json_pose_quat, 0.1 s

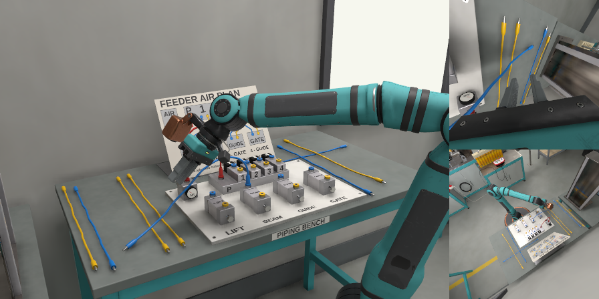R 315 422 158, 5 66 -75, -57 63 52, 26. Camera -724 596 623, 90 -27 -35, -29 -96 -3
{"arm": {"position": [0.315, 0.422, 0.158], "rotation": [0.127, -0.270, 0.895, 0.331], "gripper": 0.026}}

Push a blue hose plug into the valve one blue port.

{"arm": {"position": [0.305, 0.455, 0.143], "rotation": [0.142, -0.457, 0.820, 0.313]}}
